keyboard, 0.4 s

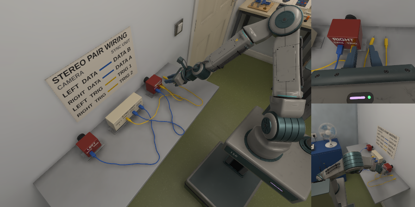R 44 727 725, -68 62 39, 50 0 87, 27. Base. Camera 821, -3 80 61, 100 4 0

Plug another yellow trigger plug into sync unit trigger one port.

> f37 w34 q4
